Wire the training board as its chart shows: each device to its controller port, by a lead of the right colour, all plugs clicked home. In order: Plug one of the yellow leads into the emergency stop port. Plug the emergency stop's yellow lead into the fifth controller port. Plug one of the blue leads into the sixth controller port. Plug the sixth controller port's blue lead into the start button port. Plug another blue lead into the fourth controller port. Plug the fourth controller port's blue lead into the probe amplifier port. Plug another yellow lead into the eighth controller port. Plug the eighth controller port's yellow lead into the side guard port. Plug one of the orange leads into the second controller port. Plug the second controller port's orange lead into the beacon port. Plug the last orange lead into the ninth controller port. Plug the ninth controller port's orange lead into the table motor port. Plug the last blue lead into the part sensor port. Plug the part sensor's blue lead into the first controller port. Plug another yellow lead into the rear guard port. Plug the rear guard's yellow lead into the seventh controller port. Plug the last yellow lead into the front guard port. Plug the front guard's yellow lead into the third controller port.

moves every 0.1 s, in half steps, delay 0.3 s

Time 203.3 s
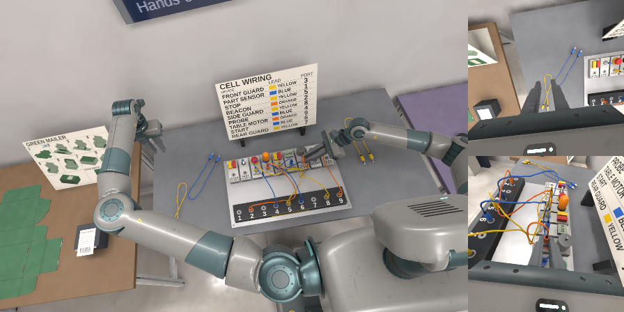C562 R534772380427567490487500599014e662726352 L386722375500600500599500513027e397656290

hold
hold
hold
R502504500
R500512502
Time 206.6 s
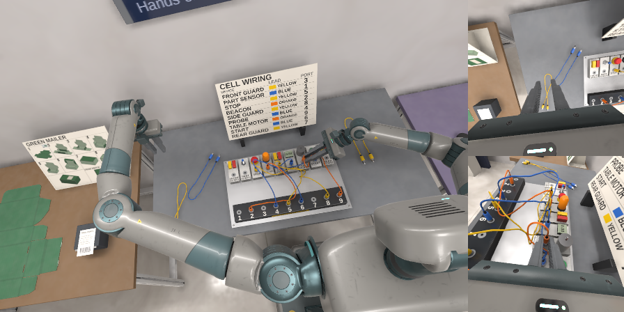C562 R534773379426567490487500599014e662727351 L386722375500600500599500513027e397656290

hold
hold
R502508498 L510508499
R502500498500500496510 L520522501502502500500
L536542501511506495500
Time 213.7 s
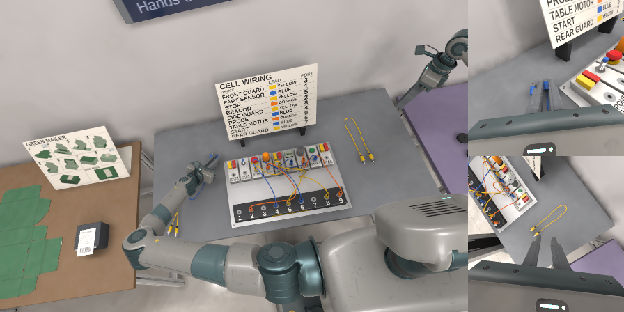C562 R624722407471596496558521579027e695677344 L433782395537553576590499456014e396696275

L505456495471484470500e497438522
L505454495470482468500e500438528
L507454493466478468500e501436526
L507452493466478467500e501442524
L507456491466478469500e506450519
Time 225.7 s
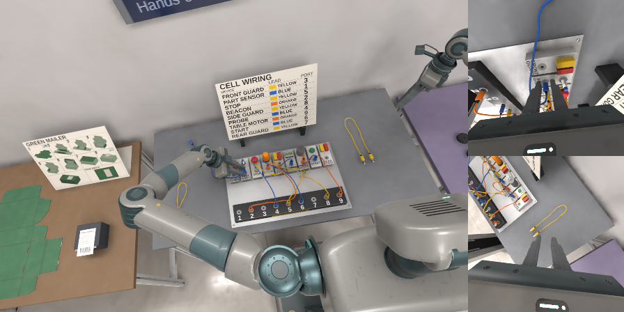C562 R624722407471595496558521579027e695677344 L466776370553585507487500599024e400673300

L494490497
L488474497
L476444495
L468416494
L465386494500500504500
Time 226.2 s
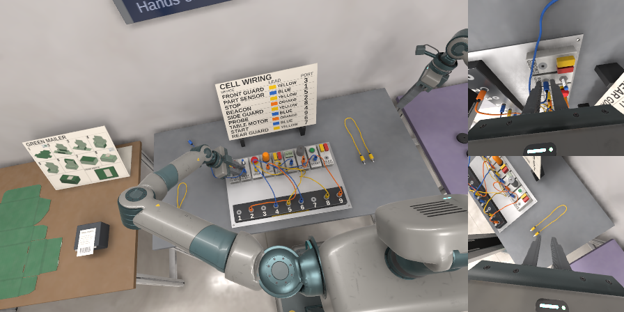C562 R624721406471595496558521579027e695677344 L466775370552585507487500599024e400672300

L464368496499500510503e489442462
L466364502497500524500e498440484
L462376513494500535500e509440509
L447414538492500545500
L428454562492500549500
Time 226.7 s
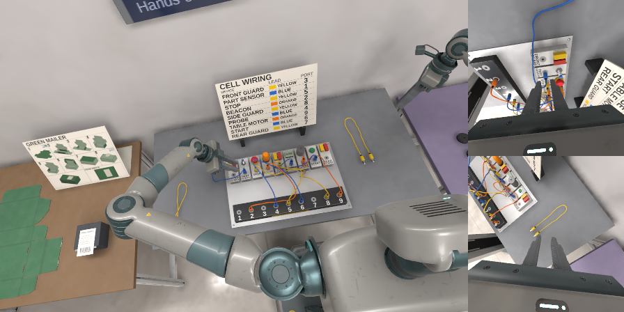C562 R624721406471595496558521579027e696677344 L459758369550586507486500599026e397665291

L418486578492502551500
L415498582492500549500
L424502573495500544500
L436502559498500534500
L455500541499500522500
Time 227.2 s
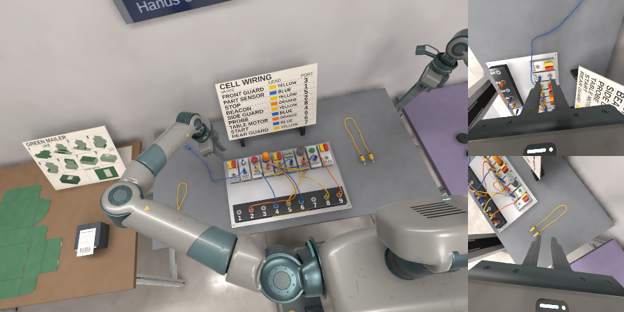C562 R624721406471595496558521579027e695677344 L447741378523597503487500599027e401654299

L468500528
L482500518
L489502509
L496500503
hold
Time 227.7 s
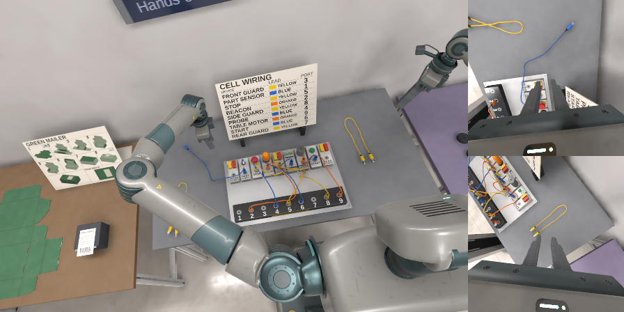C562 R624721406471595496558521579027e695677344 L435741390501600500487500599027e409650311

hold
hold
hold
hold
hold
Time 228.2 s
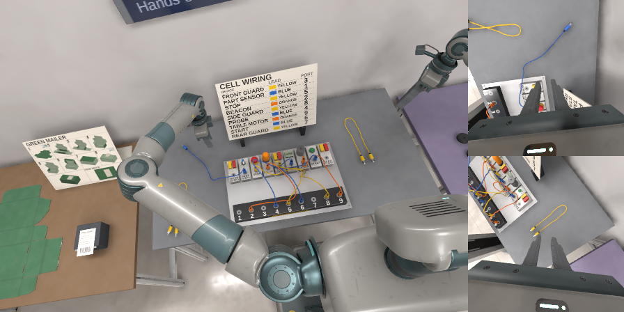C562 R624721406471595496558521579027e696677344 L433741392500600500487500599027e409651312

hold
hold
hold
hold
hold
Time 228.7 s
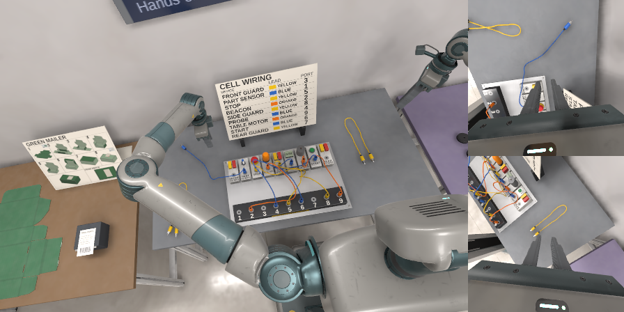C562 R624722406471595496558521579027e695677344 L433741392500600500487500599027e409651312

hold
hold
hold
hold
hold
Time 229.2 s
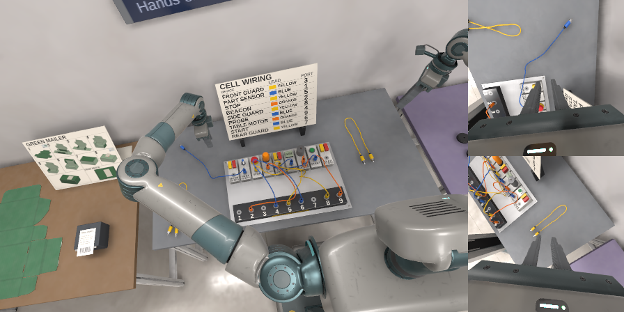C562 R624722406471595496558521579027e695677344 L433741392500600500487500599027e409651312

hold
hold
hold
hold
hold
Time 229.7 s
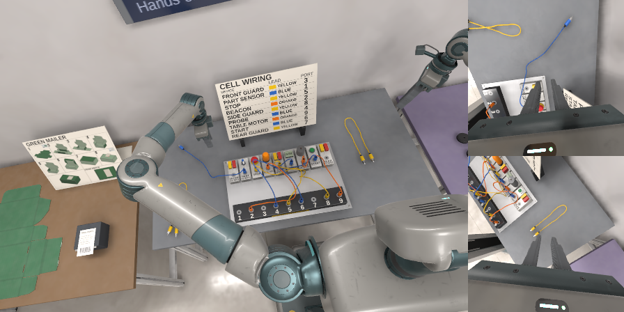C562 R624722406471595496558521579027e695677344 L433742392500600500487500599027e409651312

hold
hold
hold
hold
hold
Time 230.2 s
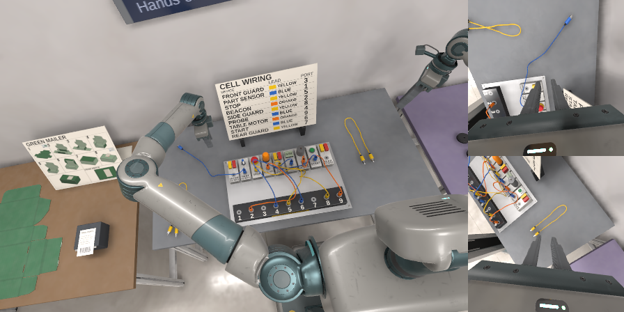C562 R624722406471595496558521579027e695677344 L433742392500600500487500599027e409651312

hold
hold
hold
hold
hold
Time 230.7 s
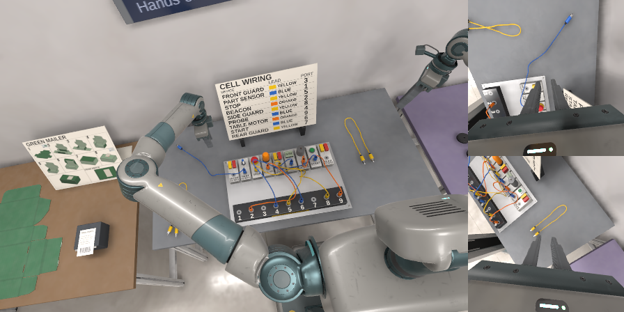C562 R624722406471595496558521579027e695677344 L433742392500600500487500599027e409651312

hold
hold
hold
hold
hold
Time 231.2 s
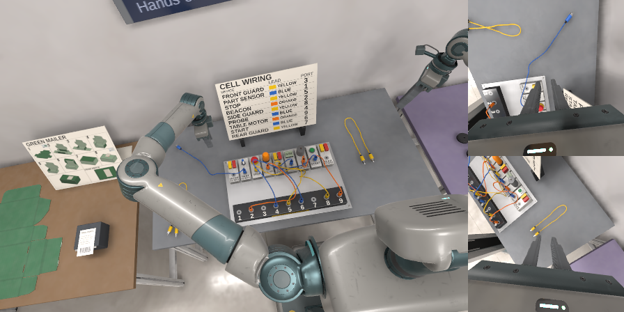C562 R624722406471595496558521579027e695677344 L433742392500600500487500599027e409651312

hold
hold
hold
hold
hold
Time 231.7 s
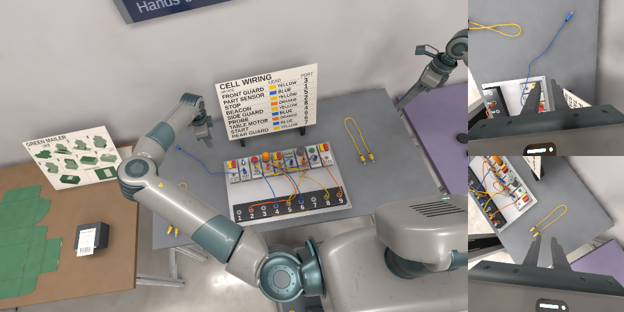C562 R624722406471595496558521579027e695677344 L433742392500600500487500599027e409651312

hold
hold
hold
hold
hold
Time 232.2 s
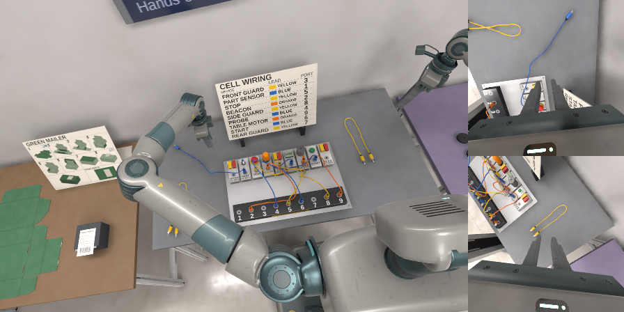C562 R624722406471595496558521579027e695677344 L433742392500600500487500599027e409651312

hold
hold
hold
hold
hold
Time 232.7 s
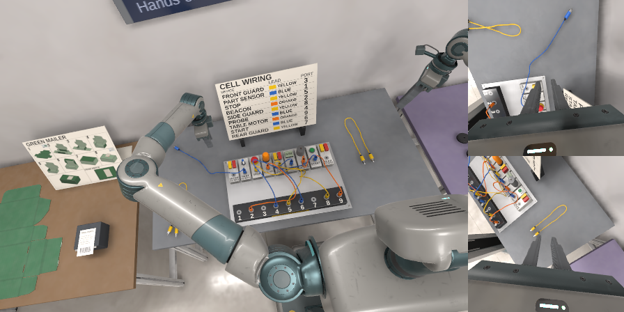C562 R624722406471595496558521579027e695677344 L433742392500600500487500599027e409651312

L490500501500504500500
L477500505500510502500e505502509
L467500510502524502500e503504506
L464502512503542504500e502502502
L465502510505562507500
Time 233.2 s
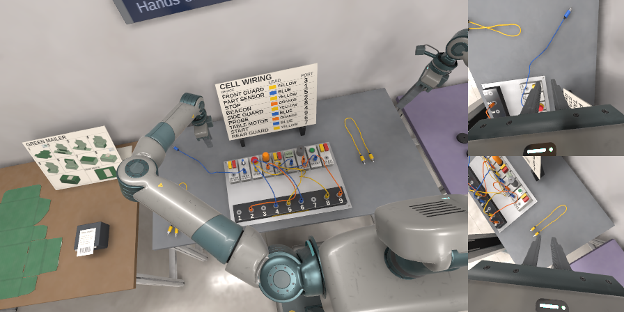C562 R624722406471595496558521579027e695677344 L433742392500600500487500599027e409651312

L465502510507574511500
L467502510506582513500
L467504510506584513500
L467504510504584515500
L468506510504584515500
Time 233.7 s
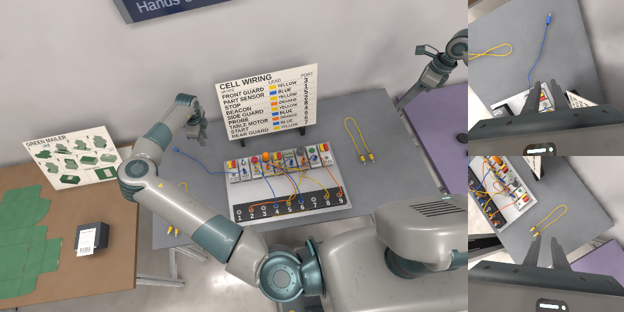C562 R624722406471595496558521579027e696677344 L426742394497600503520498598027e409651312

L468506510502584516500e498504498
L469508508500584516500
L469508508500584518500
L469508508499582520500
L469510508499582520500
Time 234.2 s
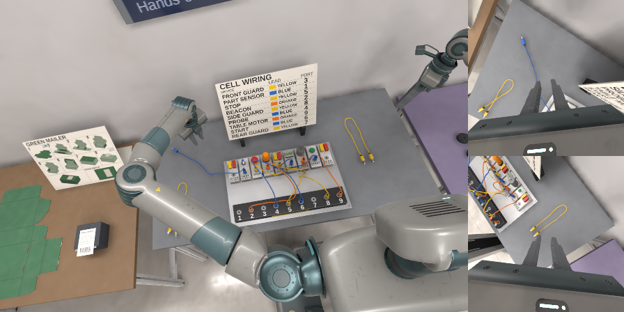C562 R624722406471595496558521579027e696677344 L419744397491599510573500568027e407654310

L469510508497582522500
L471512508495582522500
L471514508495582524500
L473516509495582526500e496522500
L473518509493582525500
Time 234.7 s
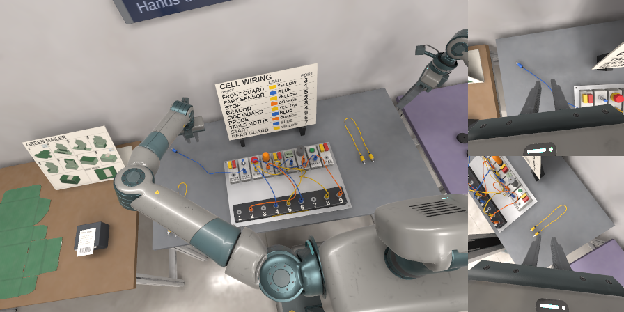C562 R624722406471595496558521579027e696677344 L412746399485598516598513513027e405656308

L475520507493580527500
L475520507491580527500
L477522505490580529500
L479522507488580529500
L479524505488578531500e500522504
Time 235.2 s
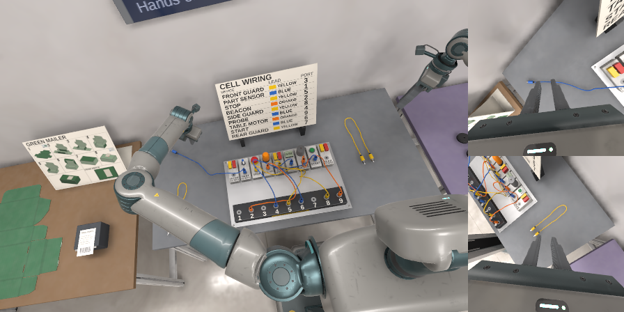C562 R624722406471595496558521579027e695677344 L406750402479595522584529454027e404659307

L481526506488578533500e498524500
L483528504488578533500e498522500
L483528504486578534500e501514504
L485528504484576534500e501520504
L487528504483576536500e501526506
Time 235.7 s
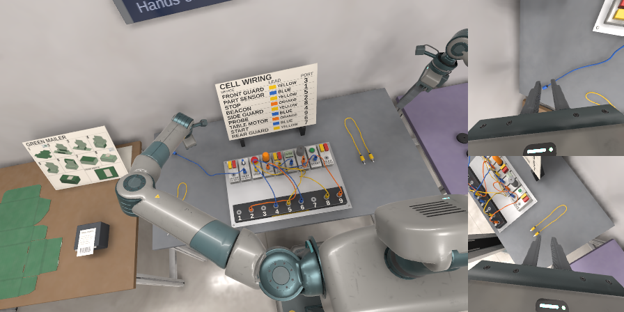C562 R624722406471595496558521579027e695677344 L401756403473592528537537414027e403662306

L487528506483574536500
L487530504481574538500
L487530506481572538500e503526508
L487532506481570538500
L485536510484560532500
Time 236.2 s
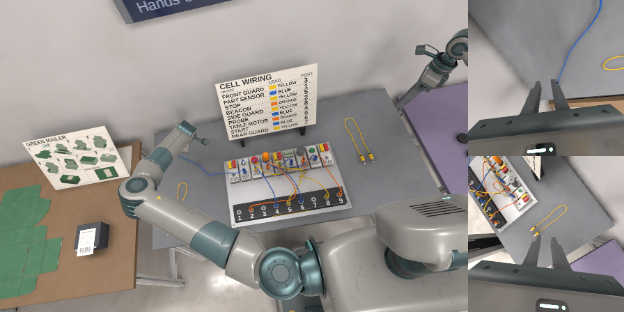C562 R624721406471595496558521579027e695677344 L398762405468588534475527407027e403667305

L482540512487546527500
L484538512492528517500
L489532511
L491520509
L496512503
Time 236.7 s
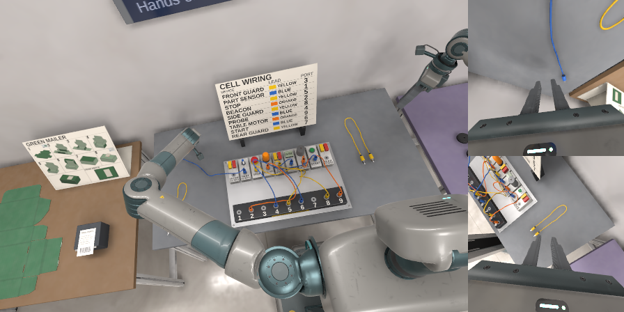C562 R624721406471595496558521579027e696677344 L394770407464585539431504428027e404671307

hold
hold
L500498498
hold
hold
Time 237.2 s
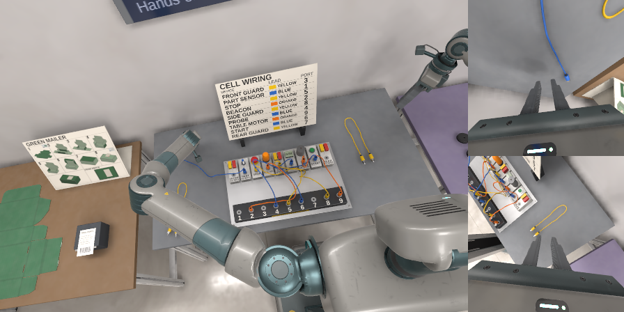C562 R624722406471595496558521579027e696677344 L392775409463584540427500432027e405674310

hold
hold
hold
hold
hold
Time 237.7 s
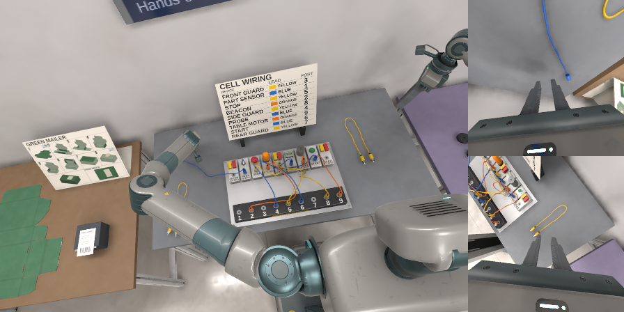C562 R624722406471595496558521579027e696677344 L392775409463584540427500432027e405674310

hold
hold
hold
hold
hold
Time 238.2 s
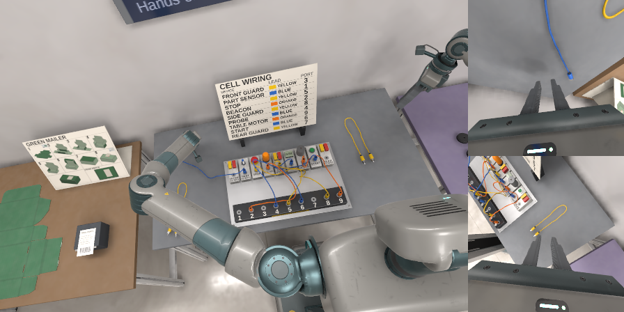C562 R624722406471595496558521579027e696677344 L392775409463584540427500432027e405674310

hold
hold
hold
hold
hold
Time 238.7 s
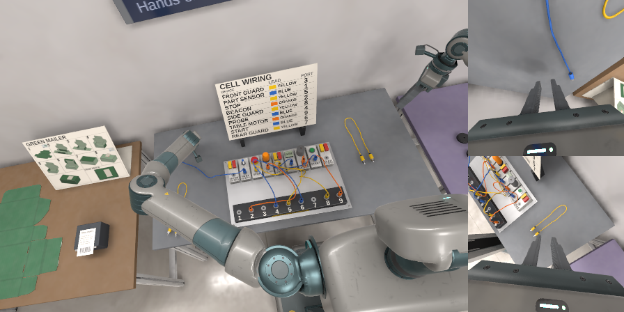C562 R624722406471595496558521579027e696677344 L392775409463584540427500432027e405674310

hold
hold
hold
hold
hold
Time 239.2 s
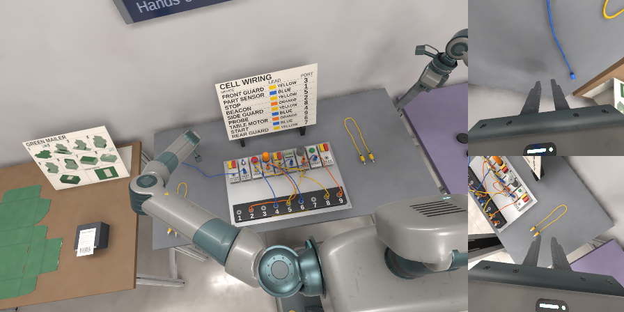C562 R624722406471595496558521579027e696677344 L392775409463584540427500432027e405674310

hold
hold
hold
hold
hold
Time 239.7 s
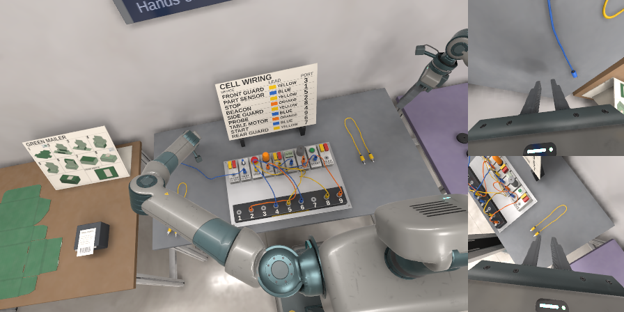C562 R624722406471595496558521579027e696677344 L392775409463584540427500432027e405674310

L491500493500498500521
L476504485500494500500
L451512470500486500500
L431518457500476500500
L410524444500466500500
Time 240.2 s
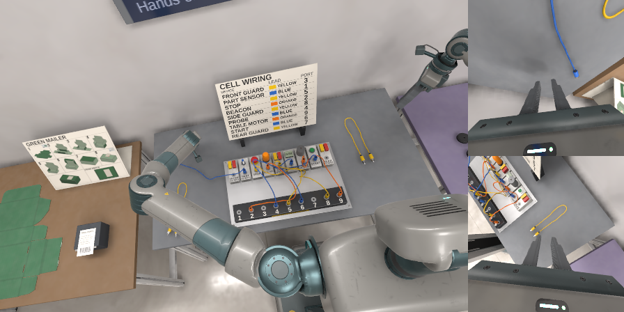C562 R624722406471595496558521579027e696677344 L392775409463584540427500432044e405674310

L401530439500460500500
L409536450500466500500
L428540467500476500500
L453536486
L474528497
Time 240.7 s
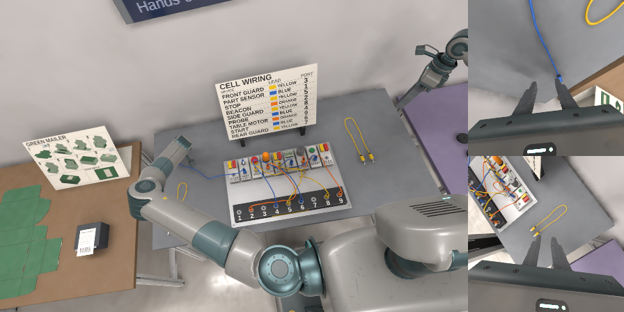C562 R624721406471595496558521579027e696677344 L377780400456584532440500420048e404677306

hold
L498504500
L498502498
L498502498502500500460
L498502498502500500460
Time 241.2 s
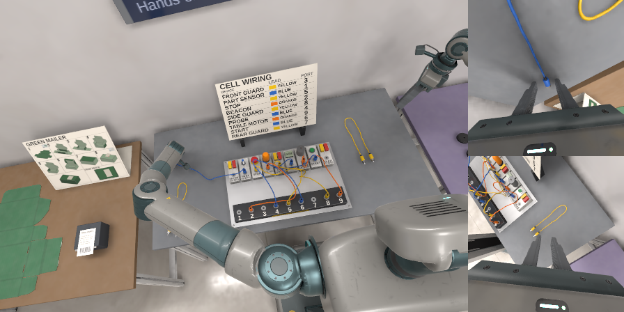C562 R624721406471595496558521579027e695677344 L367787397453584527449500414048e405681308

L498502500502500500466
hold
hold
hold
hold
